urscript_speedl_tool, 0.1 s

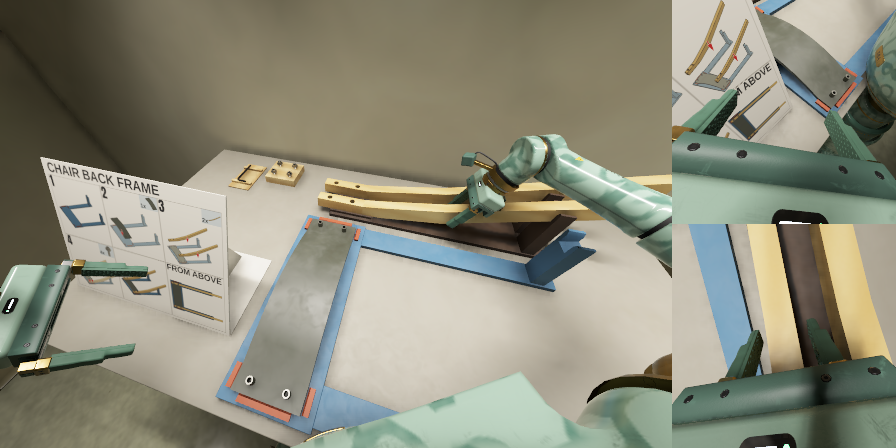R 312 435 416, -39 91 11, 28 0 96, 56. L -311 340 129, 74 61 30, 30 11 -95, 110. Base. Head -14 49. Camera 512, 0 75 66, 100 0 0

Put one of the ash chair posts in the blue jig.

speedl(in_tool([0.000, 0.000, 0.000, 0.00, 0.00, 0.00]), a=5) # right
rq_move(167) # right
speedl(in_tool([0.000, 0.000, 0.000, 0.00, 0.00, 0.00]), a=5) # left
rq_move(0) # left
set_base([0.000, 0.000, 0.00])
set_head([0.00, 0.00])
